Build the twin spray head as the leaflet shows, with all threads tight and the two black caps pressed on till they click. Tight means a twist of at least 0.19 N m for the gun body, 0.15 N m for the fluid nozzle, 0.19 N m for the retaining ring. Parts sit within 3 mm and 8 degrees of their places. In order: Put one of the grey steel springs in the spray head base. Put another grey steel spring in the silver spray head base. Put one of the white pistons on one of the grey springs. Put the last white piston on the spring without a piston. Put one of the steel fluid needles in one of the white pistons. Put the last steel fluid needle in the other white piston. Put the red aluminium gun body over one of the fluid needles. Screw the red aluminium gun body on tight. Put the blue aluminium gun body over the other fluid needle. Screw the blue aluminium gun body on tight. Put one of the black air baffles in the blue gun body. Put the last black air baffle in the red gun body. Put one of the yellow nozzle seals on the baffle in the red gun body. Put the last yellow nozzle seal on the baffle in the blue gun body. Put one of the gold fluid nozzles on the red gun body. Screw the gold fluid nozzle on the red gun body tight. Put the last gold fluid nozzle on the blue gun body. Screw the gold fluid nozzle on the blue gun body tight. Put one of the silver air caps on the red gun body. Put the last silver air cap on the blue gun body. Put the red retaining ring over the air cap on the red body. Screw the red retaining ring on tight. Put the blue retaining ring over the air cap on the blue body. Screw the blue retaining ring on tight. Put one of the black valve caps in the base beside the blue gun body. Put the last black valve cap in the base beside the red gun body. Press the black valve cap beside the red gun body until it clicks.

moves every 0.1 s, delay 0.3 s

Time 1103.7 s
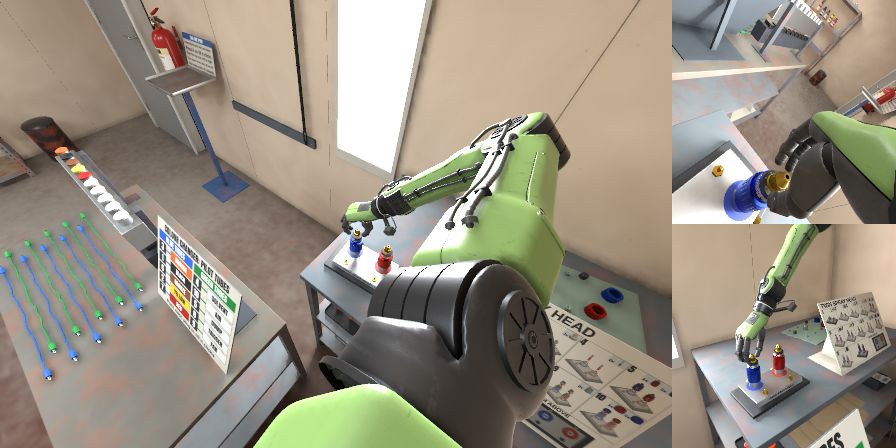C550 R518665379503599511407499536032t515523624i524570625m507570625r490540566e574561335 E448550

hold
hold
Rt500503500i500497500m500498500
Rt500505500i500495500m500495500
R500500500t500505500i500495500
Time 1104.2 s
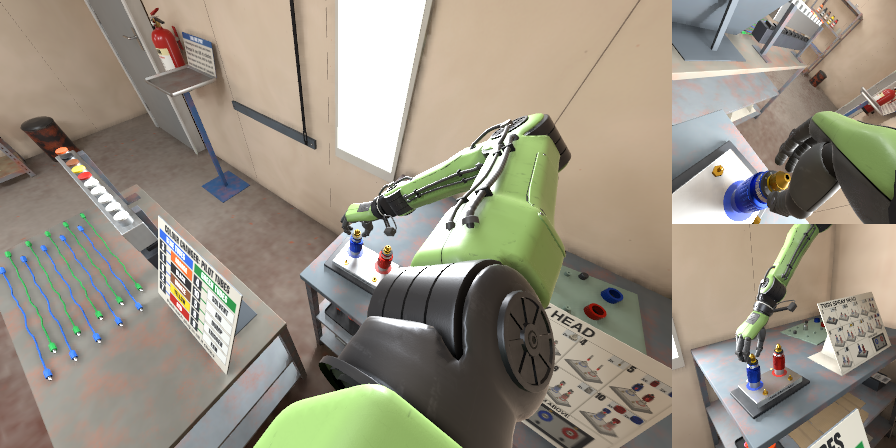C550 R518665378503599511407498536032t515523624i524570625m507570625r490540566e574561335 E448550

Rt500505500i499495500m500495500
Rt500504500i499495500m500495500
Rt500504500i500495500m500495500
Rt500499500i500495500m500495500
Ri500495500m500499500
Ri500494500
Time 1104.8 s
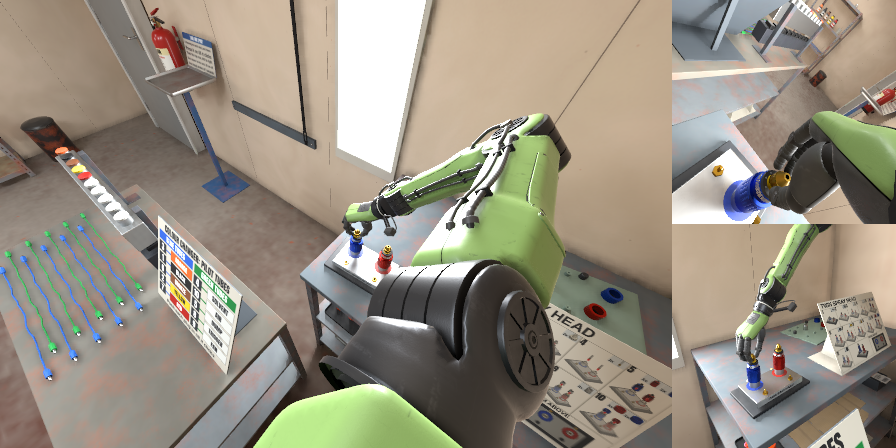C550 R518665378503599511407498536018t515529625i523563625m507563625r490540566e574561335 E448550

Rt500506499i500498499m499497499
Rt501510498i499497498m499496498r500500498
R500500500498505501500t500507499i499499499m500497499r500500497
R500500501496511502500i499497499
R500500501494514502500t500507499m500497499r500500497
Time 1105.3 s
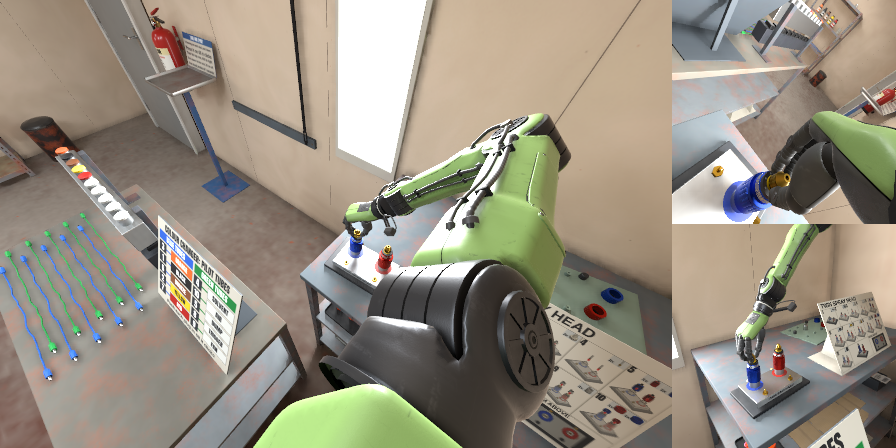C550 R518665378503599511407498536015t515529625i524558626m506560625r490540566e574561335 E448550

R500500501494515502500t501507498r500500497
R500501501495516502500m500496498
R500501501496516501500r500501498
R500501501498515500500
R499500501499515499500t502507499r500501498
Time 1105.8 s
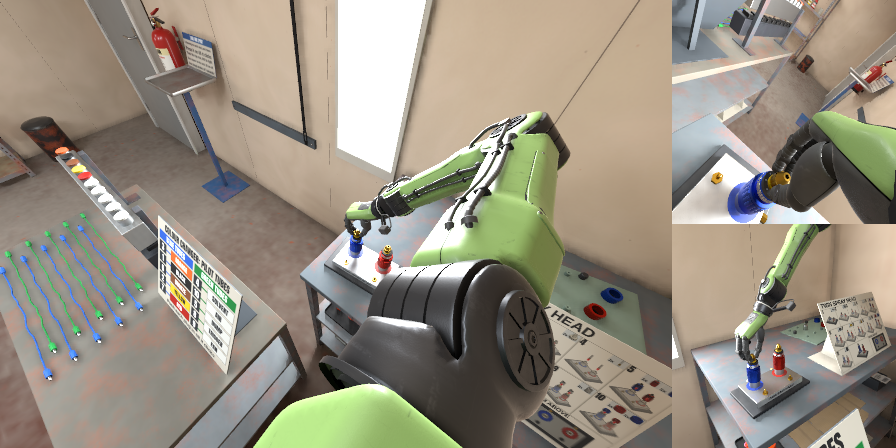C550 R518665379501600504415499553013t514531625i524558626m506560625r490540561e573560336 E448550

R499500500500516500500t502508498r500501498
R500500500500515501500t502509498i499496499
R501499500499515502500i499497499r500501499
R501499501498515503500t503509498
R501499501498516500500t503507498r500501499
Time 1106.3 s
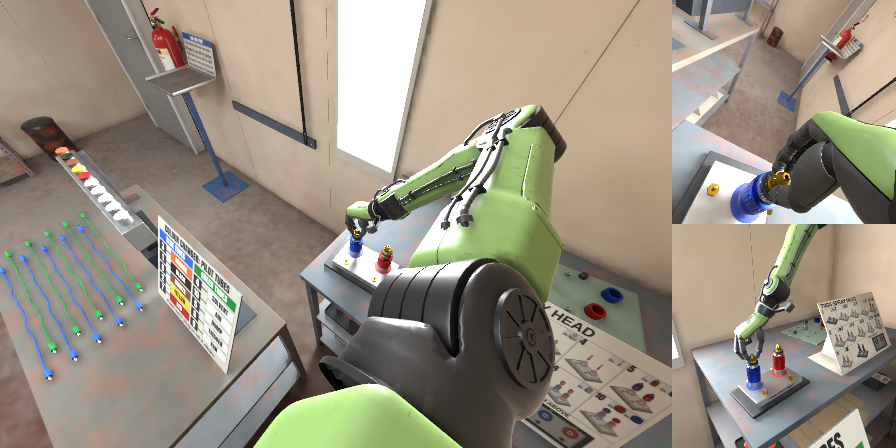C550 R518665379501600499431501572014t514530625i524558625m507559625r490542558e572559337 E448550

R499499501499516496500t502507498
R498500500500515495500
R498501500501515498500t500507498r500499501
R500501499500515503500t501509498
R502500499499515507500t502510497r499500500
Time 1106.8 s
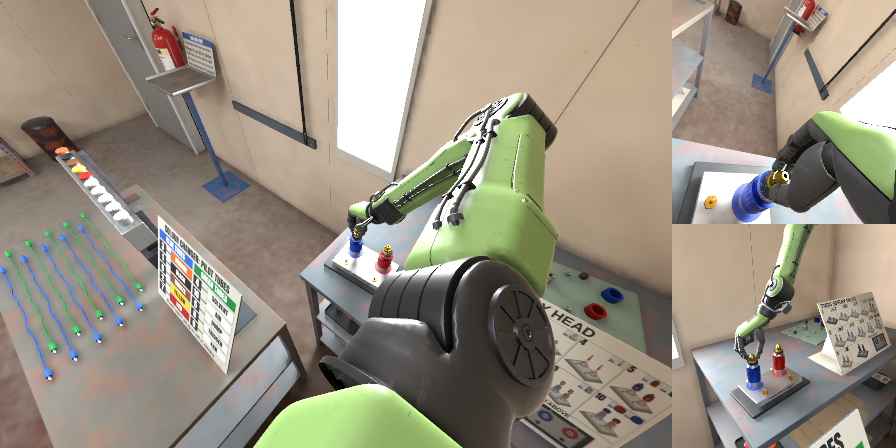C550 R518665379500600497456503590014t516531624i524559626m507560625r490543556e565555341 E448550

R502500500499516509500t502508498r500500499
R502500500499515509500m499497499
R501500500499510506500
Rt501506499i500497499r500500501
R500500500500501500500t501502500i500499500m500499500
